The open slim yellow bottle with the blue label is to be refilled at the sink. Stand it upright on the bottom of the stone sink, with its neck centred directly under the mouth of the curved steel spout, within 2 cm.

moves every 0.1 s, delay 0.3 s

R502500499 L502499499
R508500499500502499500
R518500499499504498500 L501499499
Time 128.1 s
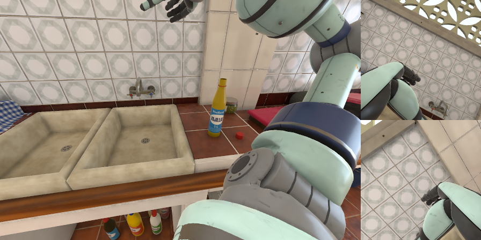C532 R483486365416531545544491589096t515488623i521606624m504606625r487607622e589508322 L385527281564525573561542433096t515512623i521394624m504394625r487393622e396596195

R528501498498506496500
R537504498497507494500
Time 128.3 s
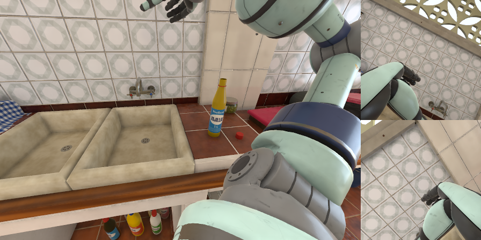C532 R483486365417532545545491589096t515488623i521606624m504606625r487607622e589508322 L385527281564525573561542433096t515512623i521394624m504394625r487393622e396596195

R543509496496508493500
R546514493495508493500
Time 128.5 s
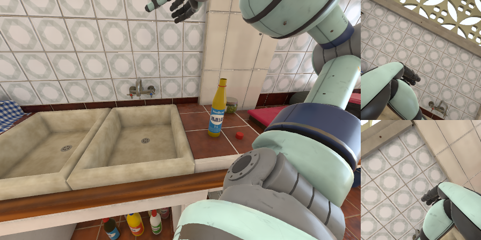C532 R488486365419534548548491587096t515488623i521606624m504606625r487607622e590509322 L385527281564525573561542433096t515512623i521394624m504394625r487393622e396596195

R546519491495507494500
R546523490494506494500e513521495
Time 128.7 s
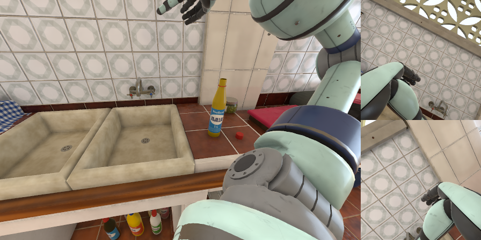C532 R496488365423539551552491585096t515488623i521606624m504606625r487607622e593512321 L385527281564525573561542433096t515512623i521394624m504394625r487393622e396596195

R544526490494504494500e519516481
R543529490494503494500e521518477
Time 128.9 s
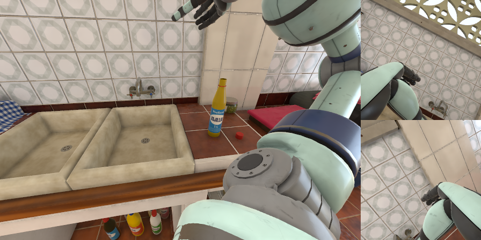C532 R506492363428544554556491582096t515488623i521606624m504606625r487607622e596517320 L385527281564525573561542433096t515512623i521394624m504394625r487393622e396596195

R542532490494503494500e519523479
R539534491494502495500e516524478
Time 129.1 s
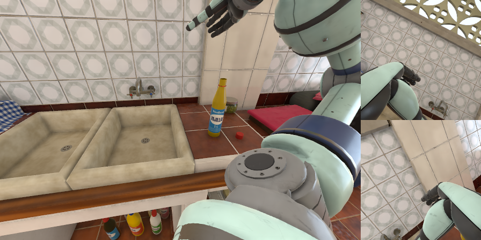C532 R516497361432550554559492581096t515488623i521606624m504606625r487607622e600524319 L385527281564525573561542432096t515512623i521394624m504394625r487393622e396596195

R536535494495501496500
R535537495495500496500
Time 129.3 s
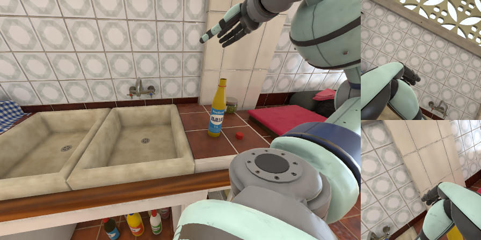C532 R525505359435554553560493580096t515488623i521606624m504606625r487607622e606531312 L385527281564525573560542433096t515512623i521394624m504394625r487393622e396596195

R534538497495500496500e510530476
R532539500495500497500e505533481
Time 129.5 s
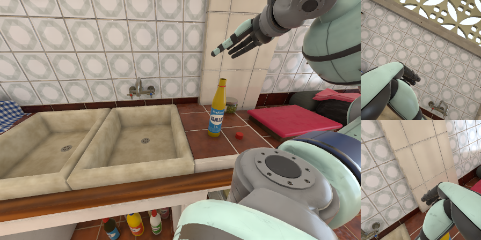C532 R533513358437558551560495580096t515488623i521606624m504606625r487607622e611538305 L385527281564525573561542433096t515512623i521394624m504394625r487393622e396596195

R530540505496499498500e502534481
R529541508497498498500e495542491
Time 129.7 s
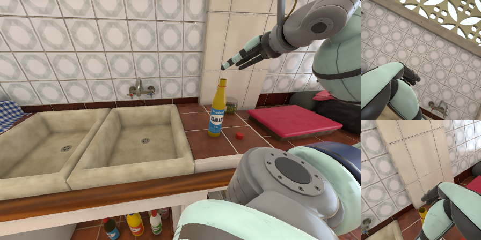C532 R540521357438562549560496580096t515488623i521606624m504606625r487607622e615547296 L385527281564525573561542433096t515512623i521394624m504394625r487393622e396596195

R528541511497499498500e489550505
R526540516498499499500e485546506
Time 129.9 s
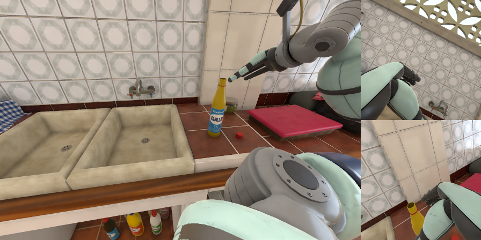C532 R547530357439564547559498580096t515488623i521606624m504606625r487607622e617557290 L385527282564525573561542433096t515512623i521394624m504394625r487393622e396597196

R523538519499499499500e484539506
R519532519499499499500e488527504
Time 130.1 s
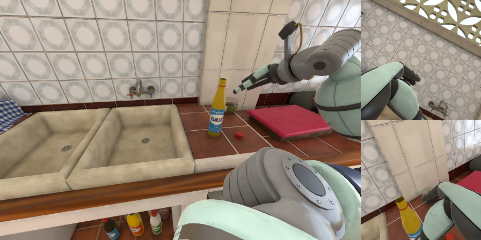C532 R553540359439566544558499582096t515488623i521606624m504606625r487607622e616568284 L385527282564525573561542433096t515512623i521394624m504394625r487393622e396596195

R515525517499499500500e491517505
R511518513500499500500e490515511
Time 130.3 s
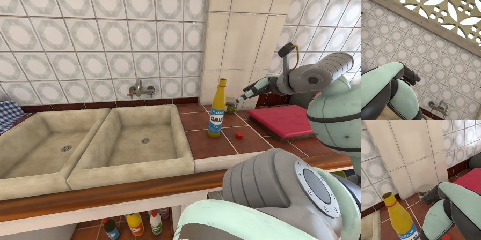C532 R558549363439566543557500582096t515488623i521606624m504606625r487607622e613580283 L385527281564525573561542433096t515512623i521394624m504394625r487393622e396596195

R507511508e491511514
hold
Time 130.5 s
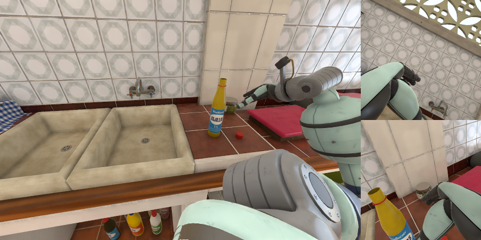C532 R562556368438567541556500583096t515488623i521606624m504606625r487607622e609588283 L385527282564525573561542433096t515512623i521394624m504394625r487393622e396596195

hold
R501499499
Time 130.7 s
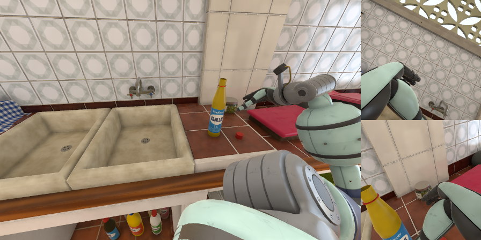C532 R563560370438567541555500583096t515488623i521606624m504606625r487607622e607592283 L385527282564525573561542433096t515512623i521394624m504394625r487393622e396596195

hold
hold
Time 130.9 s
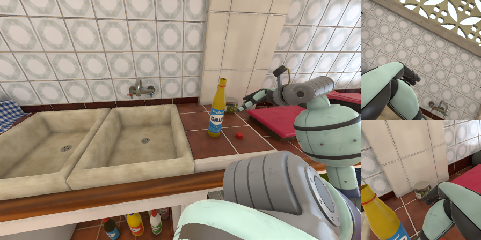C532 R564560371438567541555500583096t515488623i521606624m504606625r487607622e606594284 L385527282564525573561542433096t515512623i521394624m504394625r487393622e396596195

hold
R502499499
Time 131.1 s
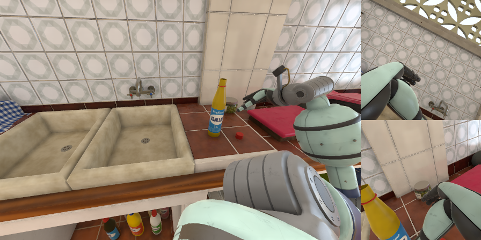C532 R564560371438567541555500583096t515488623i521606624m504606625r487607622e606594284 L385527282564525573561542433096t515512623i521394624m504394625r487393622e396596195

hold
R502499499
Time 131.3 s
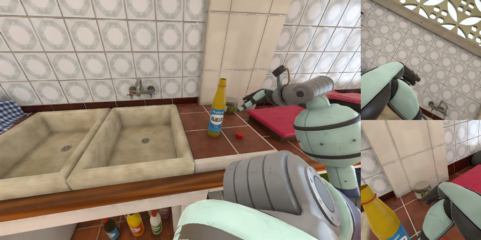C532 R564560371438567541555500583096t515488623i521606624m504606625r487607622e606594284 L385527282564525573561542433096t515512623i521394624m504394625r487393622e396596195

hold
hold
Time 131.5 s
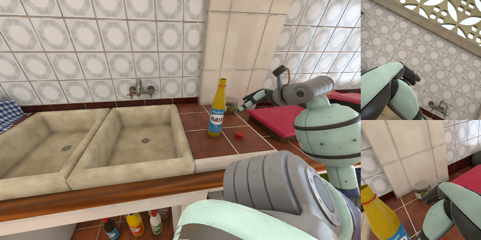C532 R564560371438567541555500583096t515488623i521606624m504606625r487607622e606594284 L385527282564525573561542433096t515512623i521394624m504394625r487393622e396596195

R493505502t500502501i500498501m500498500r500498500
R484511506t500504501i500495501m500495500r500495500
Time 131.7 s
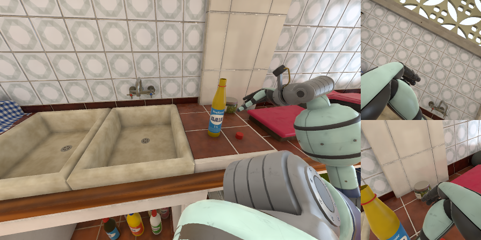C532 R564560371438567541555500583096t515488623i521606624m504606625r487607622e606594284 L385527282564525573561542433096t515512623i521394624m504394625r487393622e396596195

R477516511t500504501
R473518514t500503501m500499500r500496500e496500519
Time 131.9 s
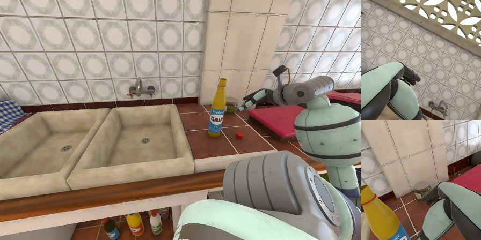C532 R563560371438567541555500583096t515488623i521606624m504606625r487607622e606594284 L385527282564525573561542433096t515512623i521394624m504394625r487393622e396596195

R473516514t500508502i500497501m500499500e496499522
R475513514t500501500i500499500m500498500e497496524
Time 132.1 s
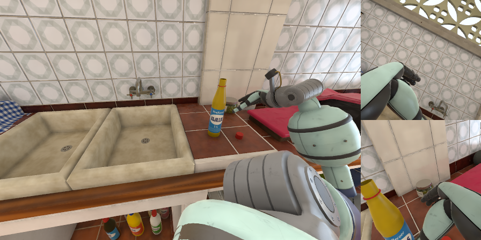C532 R559564373438567541555500583096t515491624i521602625m504603625r488603622e605594284 L385527282564525573561542433096t515512623i521394624m504394625r487393622e396596195

R481509511
R487506508t500497499
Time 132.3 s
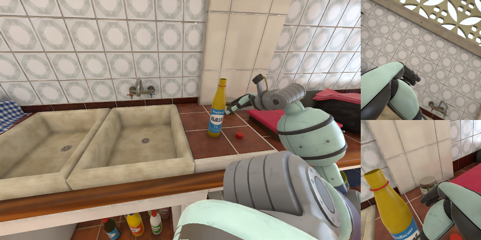C532 R552568376438567541555500583094t515492624i521601625m504602625r488601622e605595286 L385527282564525573561542433096t515512623i521394624m504394625r487393622e396596195

R494503504i500501500
hold
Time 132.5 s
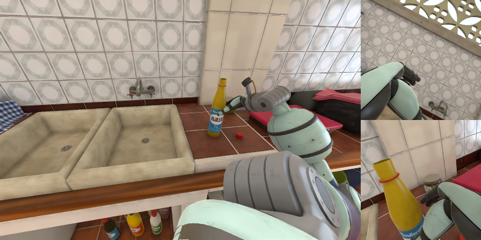C532 R547571379438567541555500583089t515496625i521599626m504601625r488601622e604595289 L385527282564525573561542433096t515512623i521394624m504394625r487393622e396596195

hold
hold
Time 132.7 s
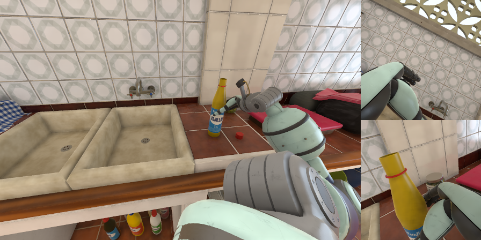C532 R544572381438567541555500583091t515494624i521599625m504600625r488601622e604595292 L385527282564525573561542433096t515512623i521394624m504394625r487393622e396596195

hold
R500499501t500504500i500497500m500496500r500497500
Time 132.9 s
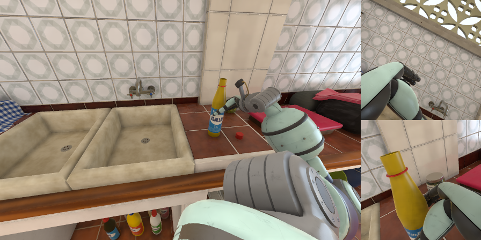C532 R544572381438567541555500583092t515493624i521600626m504600625r488601622e604594292 L385527282564525573561542433096t515512623i521394624m504394625r487393622e396596195

R499499502t500507500i500494500m500493500r500493500
Rt500510500i500491500m500490500r500490500
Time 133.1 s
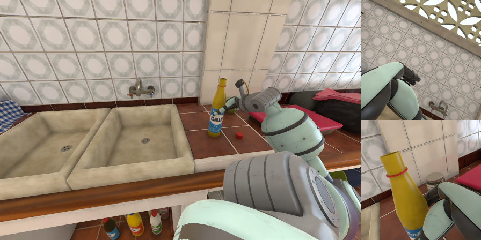C532 R544572381438567541555500583092t515493624i521600626m504600625r488601622e604594292 L385527282564525573561542433096t515512623i521394624m504394625r487393622e396596195

Rt500510500i500490500m500490500r500489500
Rt500511500i500489500m500489500r500489500
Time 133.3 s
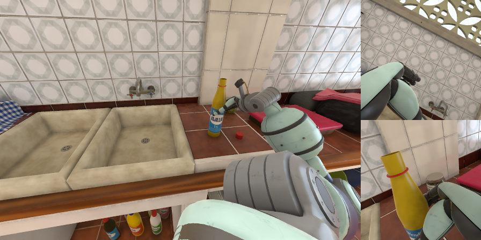C532 R544572382438567541555500583087t515496625i521598626m504598625r488599622e604594292 L385527282564525573561542433096t515512623i521394624m504394625r487393622e396596195

Rt500511500i500489500m500489500r500489500
Rt500511500i500490500m500489500r500489500
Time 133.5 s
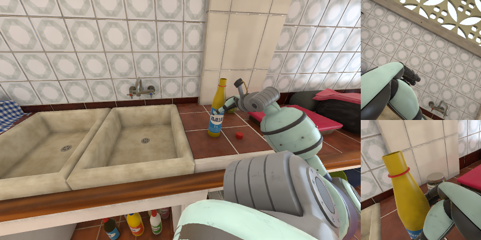C532 R543572382438567541555500583075t515502625i521592626m504592625r488592622e604594293 L385527281564525573561542433096t515512623i521394624m504394625r487393622e396596195

Rt500510500i500503500m500490500r500494500
Rt500502500i500499500m500500499
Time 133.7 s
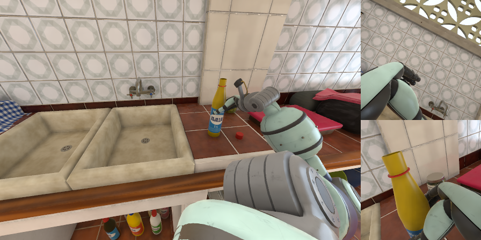C532 R543572382438567541555500583062t515508625i521586626m504585625r488585622e604594293 L385527282564525573561542433096t515512623i521394624m504394625r487393622e396596195

R501500499t500510499i500494499m500499499
Rt501517497i500488498m500495498
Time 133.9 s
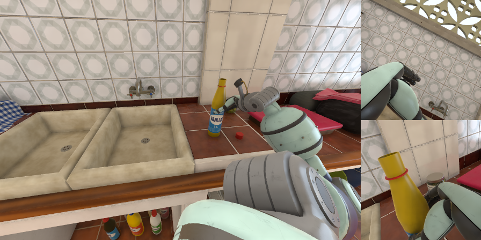C532 R543572382438567541555500583055t515512625i521582626m504580626r488578622e604594293 L385527282564525573561542433096t515512623i521394624m504394625r487393622e396596195

Rt501518497m500493499
Rt501520497i499487499m500490499r500499500
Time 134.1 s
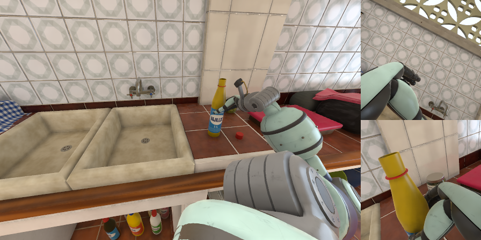C532 R543572382438567541555500583055t515513625i521584626m504582626r488577622e604594293 L385527282564525573561542433096t515512623i521394624m504394625r487393622e396596195

Rr500497500
R501498500
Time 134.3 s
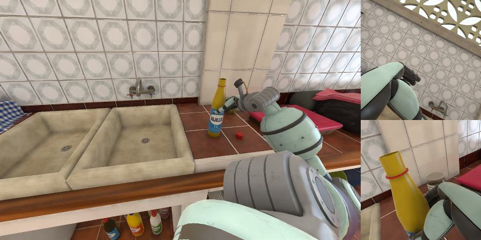C532 R543572382438567541555500583053t515514624i521582625m504582625r488577622e604594293 L385527282564525573561542433096t515512623i521394624m504394625r487393622e396596195

R499490500
R496480500r500497499
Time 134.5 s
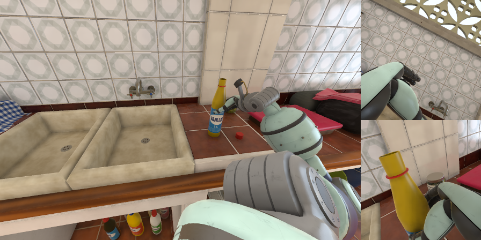C532 R543572382438567541555500583053t515514624i521582625m504581625r488577622e604594293 L385527282564525573561542433096t515512623i521394624m504394625r487393622e396596195

R488472503501499501500e496481537
R479469506501498501500e493476545
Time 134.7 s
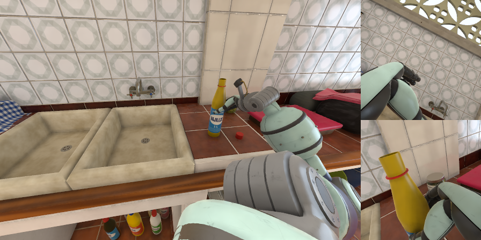C532 R543572382438567541555500583053t515514624i521582625m504581626r488575622e604594293 L385527282564525573561542433096t515512623i521394624m504394625r487393622e396596195

R468474510501497501500e492469548
R460481513500496500500e490466548
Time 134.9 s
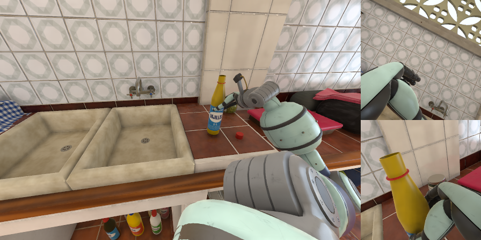C532 R541567382438567541555500583053t514513625i521581626m503580626r488575621e604592296 L385527281564525573561542433096t515512623i521394624m504394625r487393622e396596195

R456487514500495500500e486466546
R454491515501495501500t503521496r500499500e485466541
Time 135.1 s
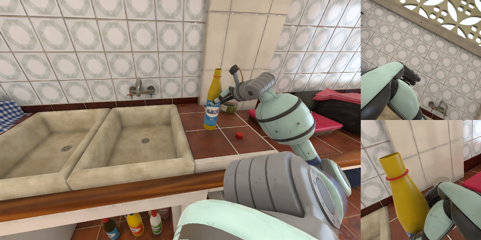C532 R535561385437567540554500584053t514513625i521581626m503580626r487574621e602588304 L385527281564525573561542433096t515512623i521394624m504394625r487393622e396596195

R454496515501495501500e484466537
R454498514501495500500e481465536
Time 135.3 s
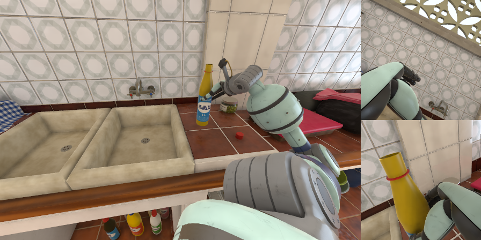C532 R526558388436567537551500586052t514513625i521581626m503580626r487574621e601582313 L385527281564525573561542433096t515512623i521394624m504394625r487393622e396596195

R455502514501495500500e478465534
R456506514500495501500e479466530
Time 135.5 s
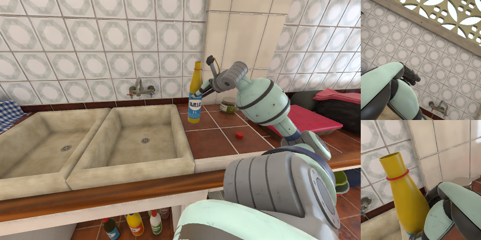C532 R515557391434567535547500588052t514513624i521581626m503580626r487574621e598576321 L385527281564525573561542433096t515512623i521394624m504394625r487393622e396596195

R457512514500496501500e477467528
R459518513500496501500
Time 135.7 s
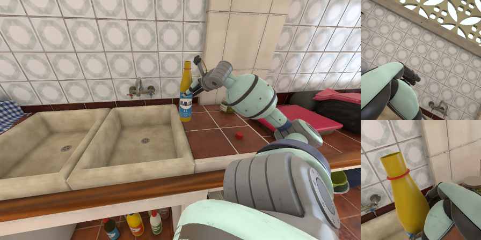C532 R504557395433567533544500590052t514513624i521581626m503580626r487574621e595570327 L385527281564525573561542433096t515512623i521394624m504394625r487393622e396596195

R462523512501496501500
R466528511501496501500
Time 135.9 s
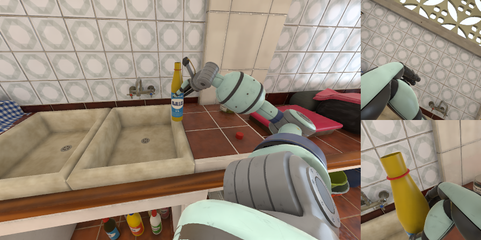C532 R494560398432567530541500591052t515513624i521581626m503580626r487574621e591564333 L385527281564525573561542433096t515512623i521394624m504394625r487393622e396596195

R468532510500496501500
R470535509500496500500
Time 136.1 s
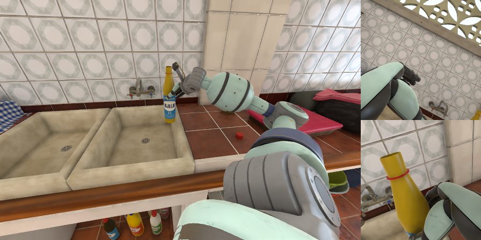C532 R485565401431567528538500593052t515513624i520581626m503580626r487574621e587558337 L385527281564525573561542433096t515512623i521394624m504394625r487393622e396596195

R473537508501497500500
R476538508501497501500
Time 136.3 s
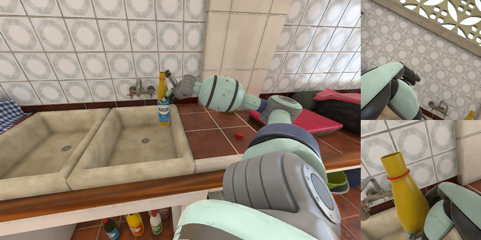C532 R477572404430566526535500594052t515513624i521581626m503580626r487574621e583554341 L385527281564525573561542433096t515512623i521394624m504394625r487393622e396596195

R479536507500497501500e464491518
R483533505e465497516
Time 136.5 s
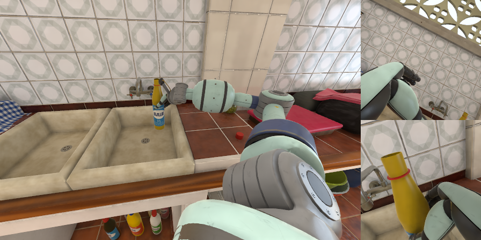C532 R470580406430567524532500595052t515514624i520581626m503580626r487574621e578550344 L385527281564525573561542433096t515512623i521394624m504394625r487393622e396596195

R487527504500499500500e468501514
R491518503500499501500
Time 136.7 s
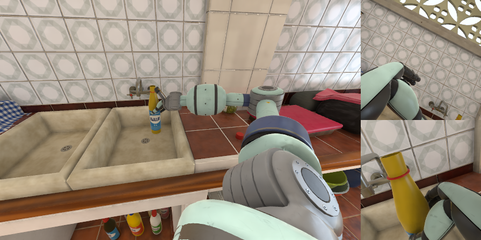C532 R464589408429567523530500595052t514514624i520581626m503580626r487574621e573547347 L385527281564525573561542433096t515512623i521394624m504394625r487393622e396596195

R497508500500499501500
R501501499
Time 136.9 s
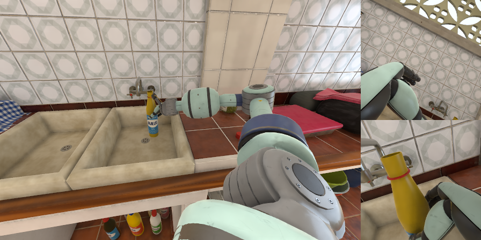C532 R460597409429567522529500596052t514514624i520581626m503580626r487574621e568547349 L385527281564525573561542433096t515512623i521394624m504394625r487393622e396596195

R503497499
Rt504521497m501492498
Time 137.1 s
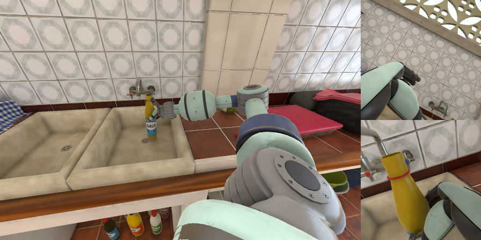C532 R458601410428566521528500596052t514514624i521581626m503580626r487574621e564548351 L385527281564525573561542433096t515512623i521394624m504394625r487393622e396596195

hold
hold
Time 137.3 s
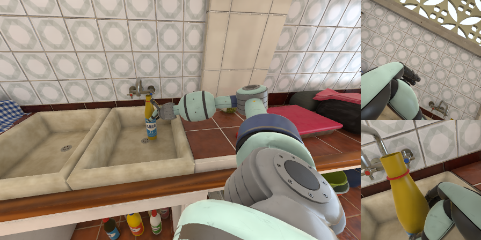C532 R458601410428566521528500596052t514514624i521581626m503580626r487574621e564548351 L385527281564525573561542433096t515512623i521394624m504394625r487393622e396596195

hold
R502496498
